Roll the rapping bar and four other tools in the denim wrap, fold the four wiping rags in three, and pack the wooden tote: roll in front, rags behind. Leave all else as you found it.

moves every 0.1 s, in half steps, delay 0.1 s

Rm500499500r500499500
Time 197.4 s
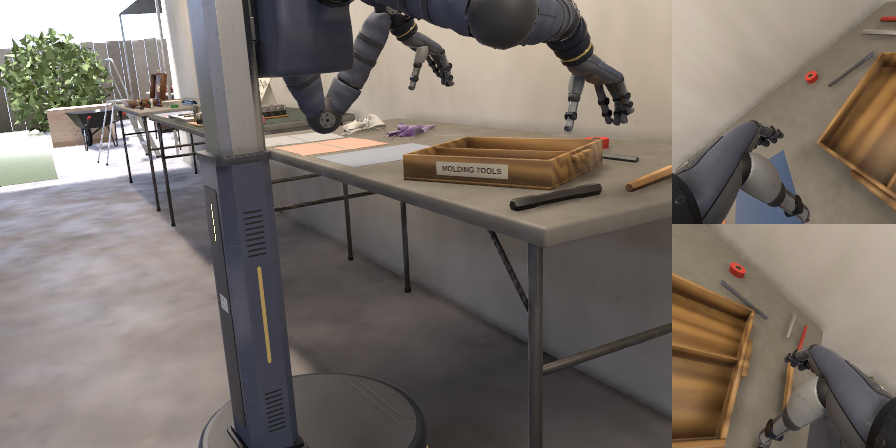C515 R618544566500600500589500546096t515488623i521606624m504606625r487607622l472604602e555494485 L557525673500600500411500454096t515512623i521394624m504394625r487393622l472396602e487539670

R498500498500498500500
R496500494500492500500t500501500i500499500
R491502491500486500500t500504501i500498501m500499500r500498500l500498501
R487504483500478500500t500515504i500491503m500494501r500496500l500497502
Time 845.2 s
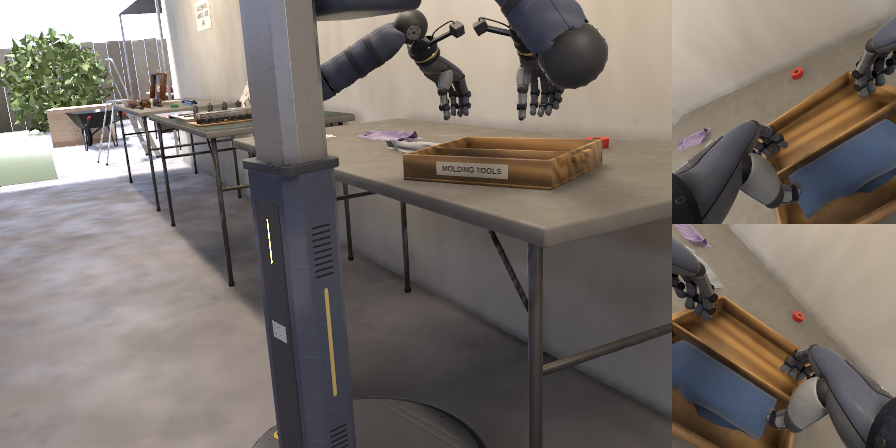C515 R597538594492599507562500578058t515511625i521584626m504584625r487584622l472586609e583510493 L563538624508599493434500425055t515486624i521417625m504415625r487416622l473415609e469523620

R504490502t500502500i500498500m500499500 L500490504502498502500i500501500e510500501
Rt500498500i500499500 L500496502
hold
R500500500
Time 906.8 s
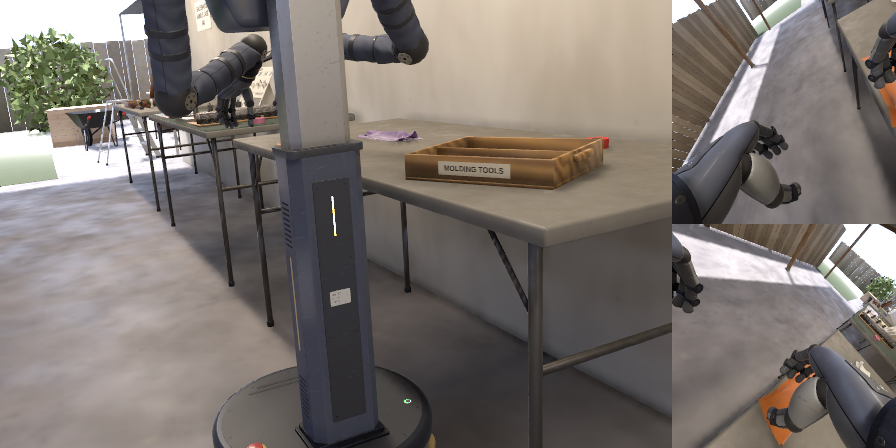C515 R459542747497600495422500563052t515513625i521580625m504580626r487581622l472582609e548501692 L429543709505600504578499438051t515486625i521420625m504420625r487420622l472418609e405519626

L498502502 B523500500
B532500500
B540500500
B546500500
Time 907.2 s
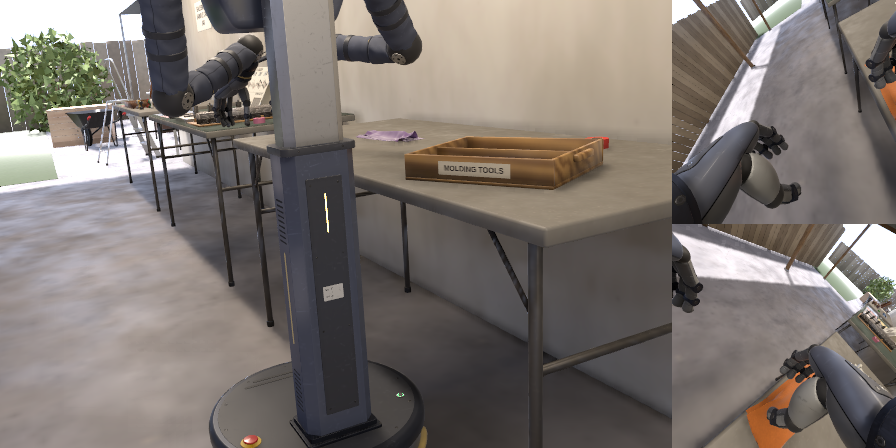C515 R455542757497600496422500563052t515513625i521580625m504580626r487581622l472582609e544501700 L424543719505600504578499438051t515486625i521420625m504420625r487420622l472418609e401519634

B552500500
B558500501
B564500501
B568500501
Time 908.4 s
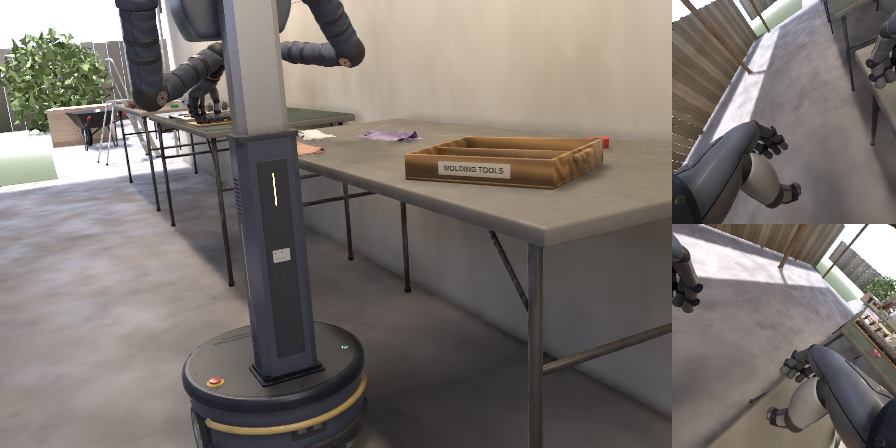C515 R420543833497600495422500562052t515513625i521580625m504580626r487581622l472582609e510501775 L389543794505600504579499438051t515486625i521420625m504420625r487420622l472418609e368519707

B554500501
B548500501
B541500500
B534500500
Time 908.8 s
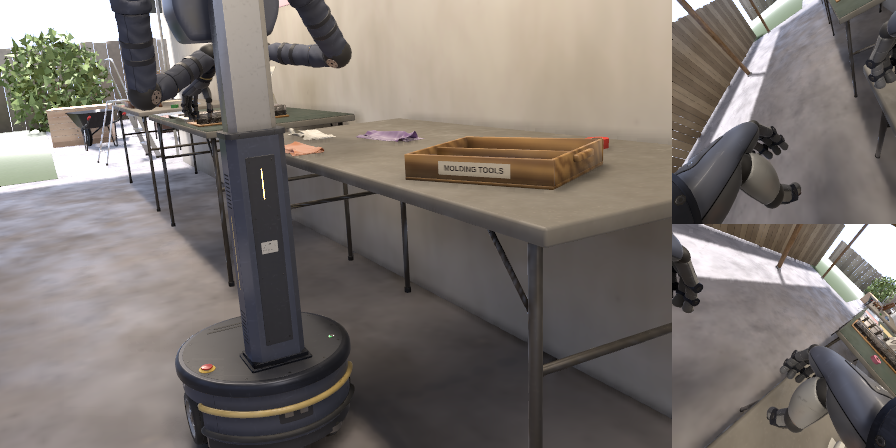C515 R410543853497600495421500562052t515513625i521580625m504580626r487581622l472582609e500501797 L380543814505600504579499439051t515486625i521420625m504420625r487420622l472418609e358519729

B525500500
B517500500
B508500500
B502500498
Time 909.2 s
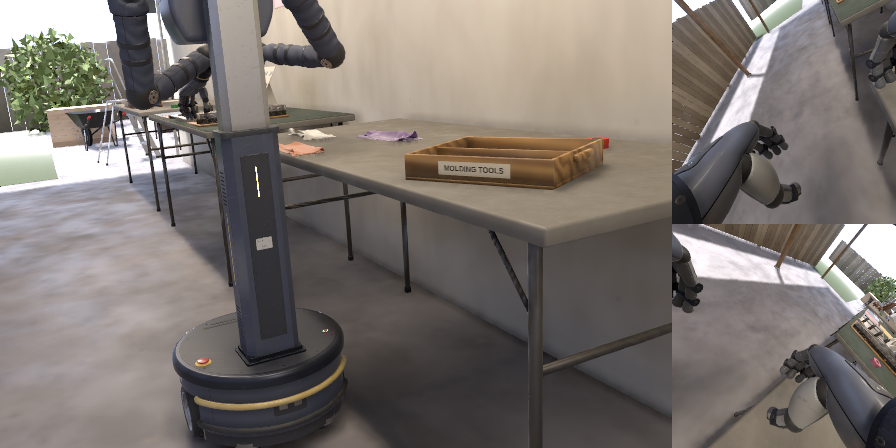C515 R406543862497600495421500562052t515513625i521580625m504580626r487581622l472582609e495501807 L375543823505600504579499439051t515486625i521420625m504420625r487420622l472418609e353519739

B500500492
B500500483
B500500475
R502502502 B500500468
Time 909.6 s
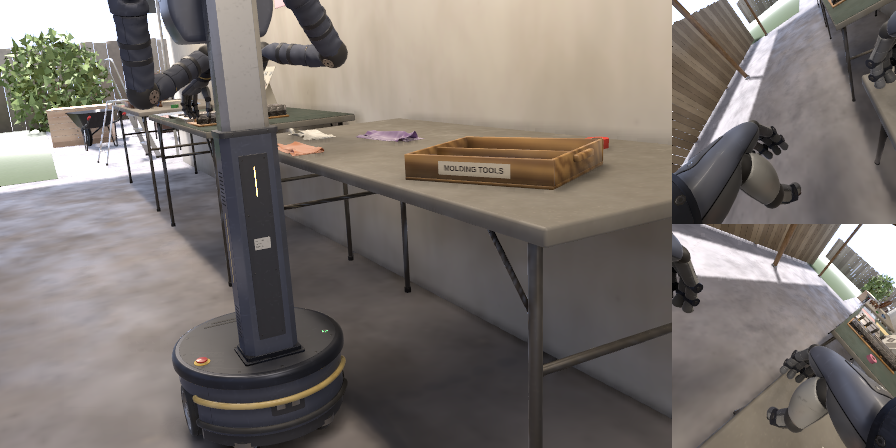C515 R410542862497600496423500564052t515513625i521580625m504580626r487581622l472582609e496501806 L379543824505600504577499436051t515486625i521420625m504420625r487420622l472418609e353519741

L502500500 B500500461
R502498500 B499500453
B499500447
R502498500 L502500500 B500500441
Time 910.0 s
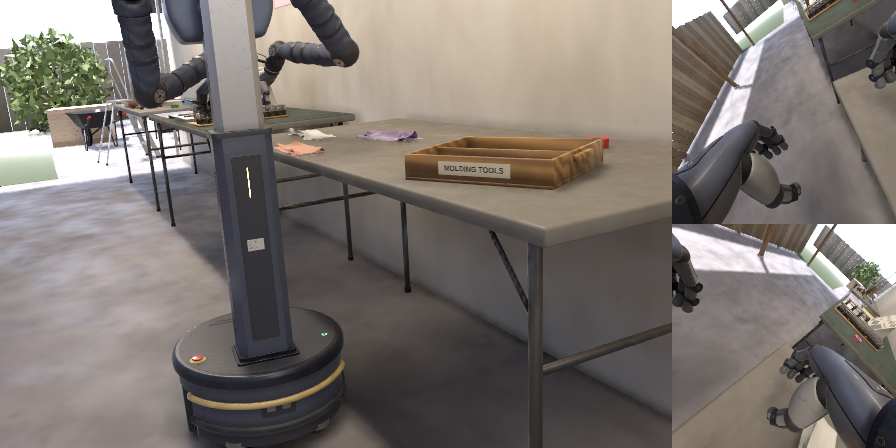C515 R428543862496600496432500573052t515513625i521580625m504580626r487581622l472582609e506501797 L392543829505600503569499427051t515486625i521420625m504420625r487420622l472418609e356519748

R502500500 B500500436
L502500502 B500500431
B500500427
B500500423
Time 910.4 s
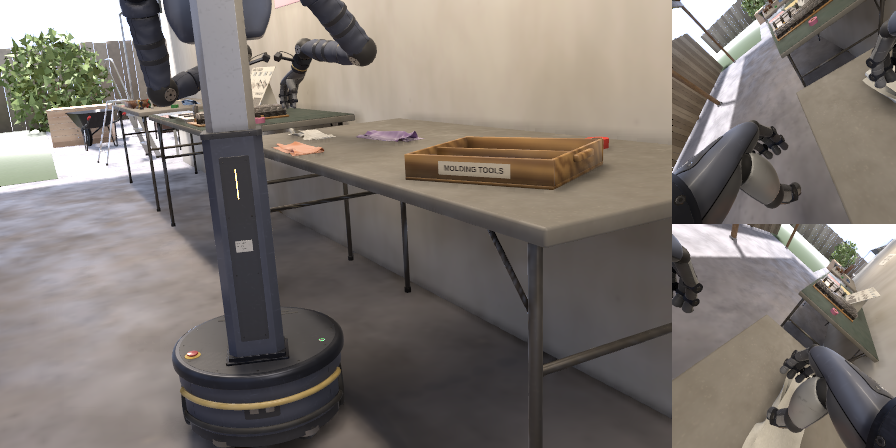C515 R456543858495600497447500585052t515513625i521580625m504580626r487581622l472582609e519501779 L414543832506600502553499415051t515486625i521420625m504420625r487420622l472418609e363519760

B500500420
B500500417
B500500416
B500500415
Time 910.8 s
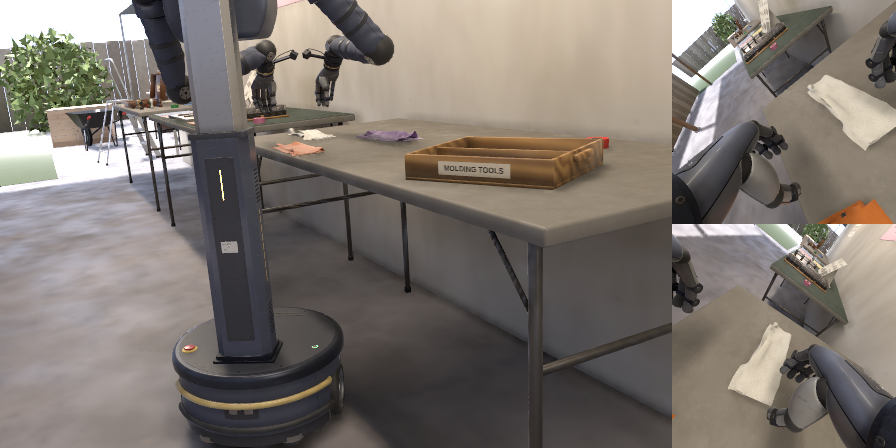C515 R488543845495600498469500595052t515513625i521580625m504580626r487581622l472582609e530501755 L441543830506600501531499405051t515486625i521420625m504420625r487420622l472418609e374519772

R500500498 B500500414
B500500414
B500500416
R500498500 B500500418
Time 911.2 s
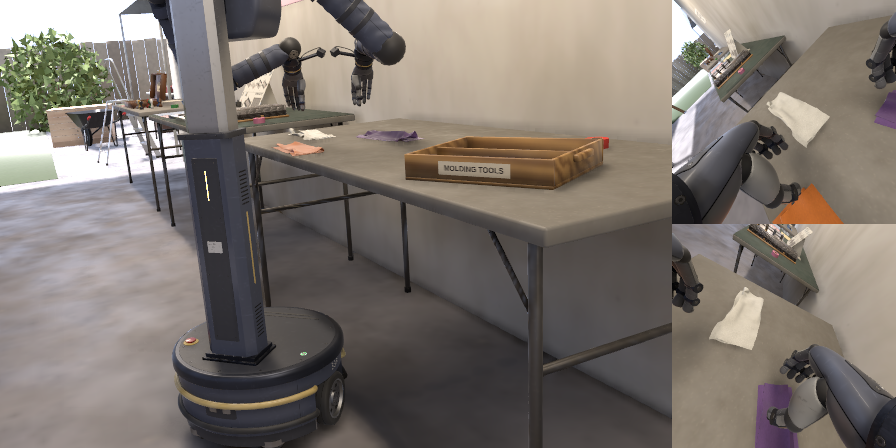C515 R518543824494600499494500600052t515513625i521580625m504580626r487581622l472582609e536501726 L469543821506600499507499400051t515486625i521420625m504420625r487420622l472418609e389519782

B500500420
B500500424
B500500428
B500500433
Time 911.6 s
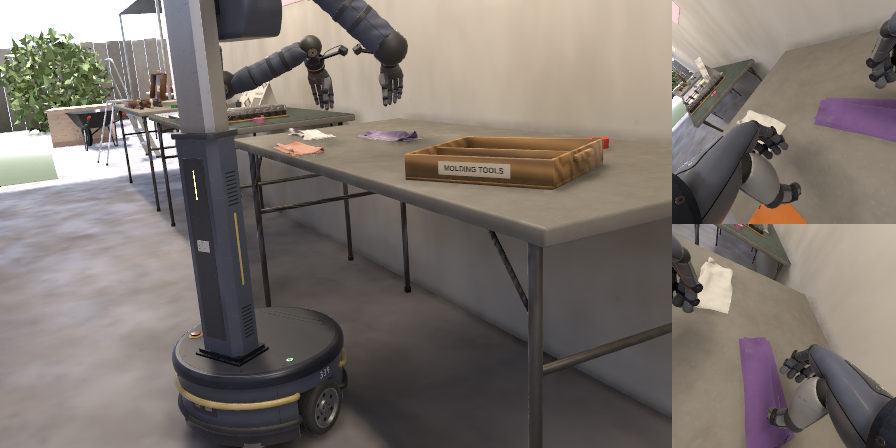C515 R539543799494600501517500599052t515513625i521580625m504580626r487581622l472582609e534500698 L491543808506600498483499401051t515486625i521420625m504420625r487420622l472418609e405519788

B500500438
B500500444
R498500502 B500500450
B500500456
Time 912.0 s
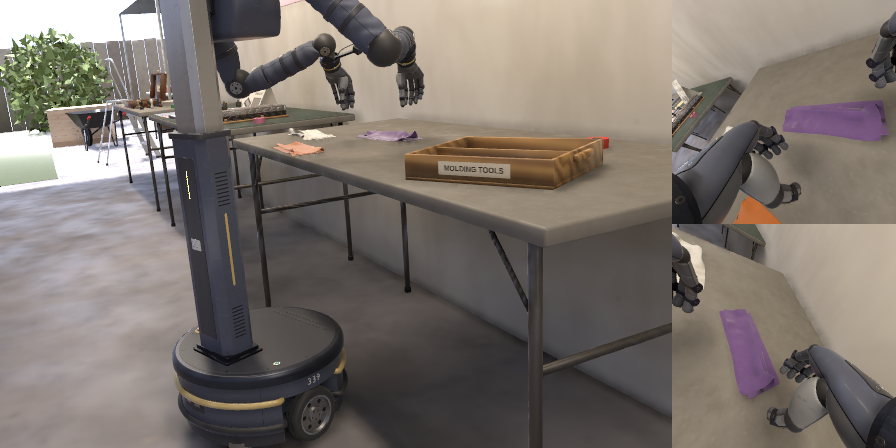C515 R552543776494600502534500594052t515513625i521580625m504580626r487581622l472582609e528500678 L506543793505600497466499406051t515486625i521420625m504420625r487420622l472418609e418519790

L498500502 B500500463
B500500471
R498500502 B500500479
B500500487
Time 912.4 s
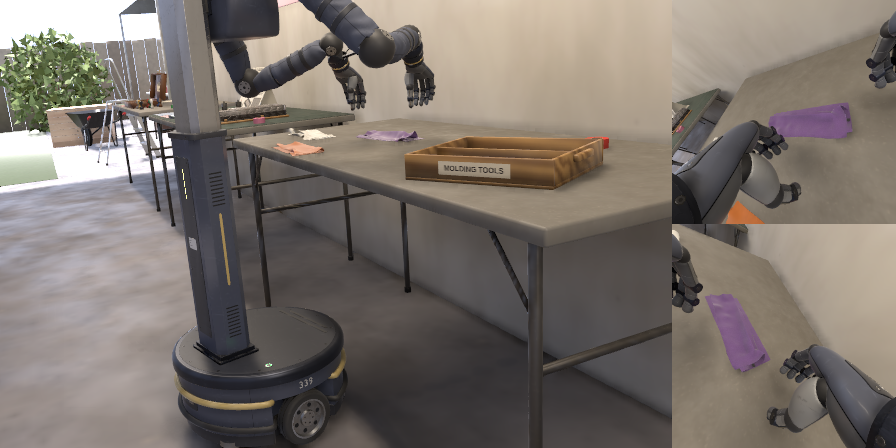C515 R557543763495600502544500590052t515513625i521580625m504580626r487581622l472582609e523501666 L513543784505600496457499410051t515486625i521420625m504420625r487420622l472418609e426519790

R498500504 L498500502 B500500494
Le503498508
hold
hold
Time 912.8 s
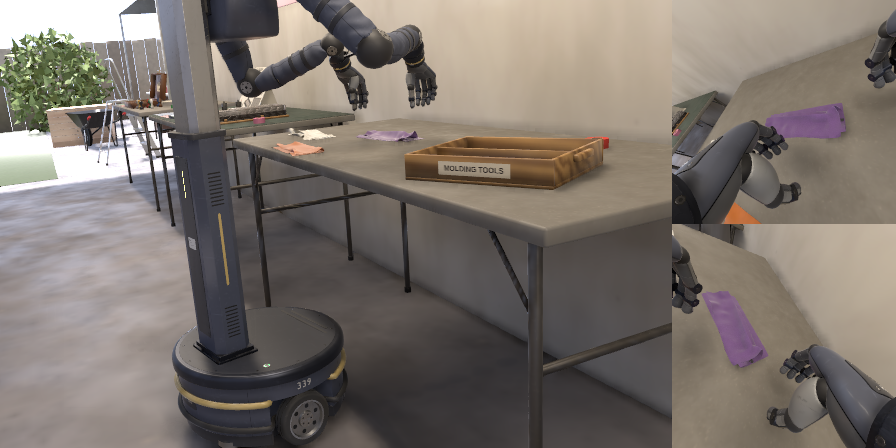C515 R557543761495600502545500589052t515513625i521580625m504580626r487581622l472582609e522501664 L514543783505600496455499411051t515486625i521420625m504420625r487420622l472418609e428518790

hold
hold
R500508500e500510500 L500510500e500510500
R500524500e500524500 L500524500e500524500
R500538500e500538500 L498538500e500538500
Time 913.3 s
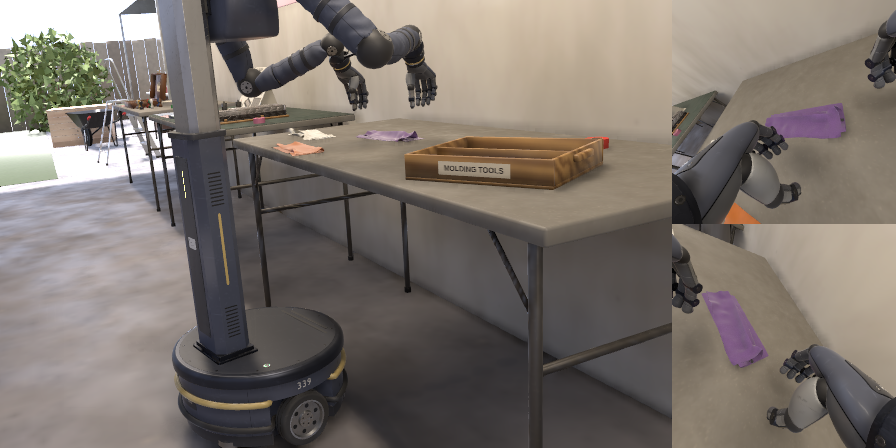C515 R557543761495600502545500589052t515513625i521580625m504580626r487581622l472582609e522501664 L514544783505600496455499411051t515486625i521420625m504420625r487420622l472418609e428519790

R500540500e500542500 L500540500e500542500
R500532500e500532500 L500530500e502534500
L500512500
hold
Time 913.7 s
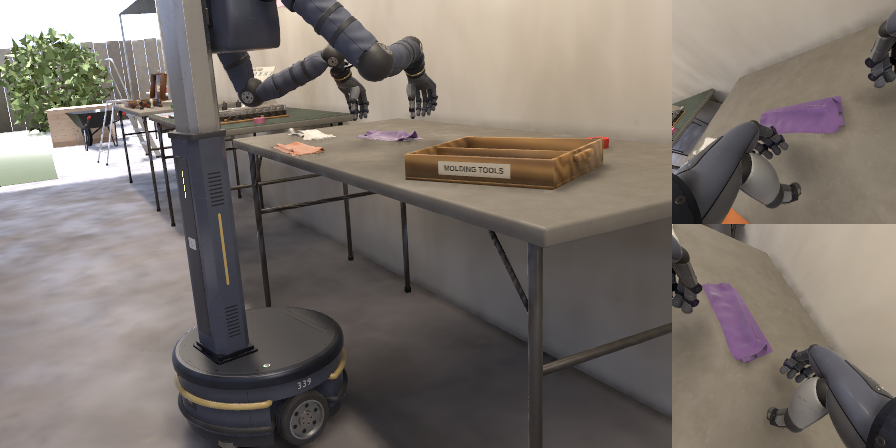C515 R557551761495600502545500589052t515513625i521580625m504580626r487581622l472582609e522509664 L514551783505600496455499411051t515486625i521420625m504420625r487420622l472418609e428527790

hold
hold
hold
R498502504 L500502506500504500500
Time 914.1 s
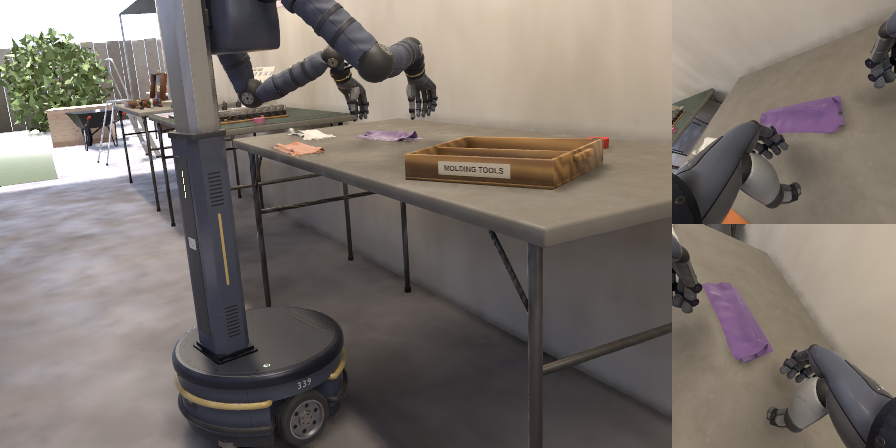C515 R557551761495600502545500589052t515513625i521580625m504580626r487581622l472582609e522509664 L514552783505600496455499411051t515486625i521420625m504420625r487420622l472418609e428527790

R496500506500498500500 L501500510500508500500
R495500510500494500500 L501500520500516500500
R493502515500492500500r500499500 L502500526500524500500
R489502519500492500500 L502502532500528500500
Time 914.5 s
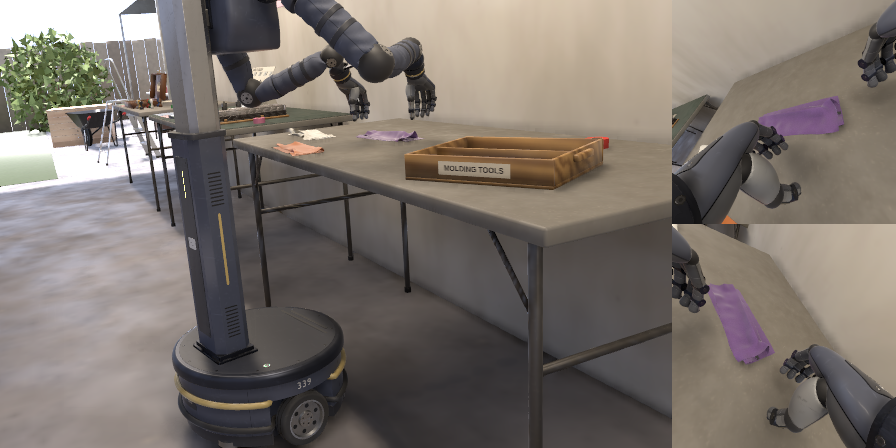C515 R557551763495600502543500590052t515513625i521580625m504580626r487581622l472582609e522509665 L514552786504600496447499415051t515486625i521420625m504420625r487420622l472418609e426527793

R489502521500492498500 L502502532500530498500
R491500521500492498500 L502502534502530498500
R491500519500492500500t500502500i500499500m500499500 L504500534502530500500i500501500m500501500
R489500519500492500500t500501500 L504500534500530500500
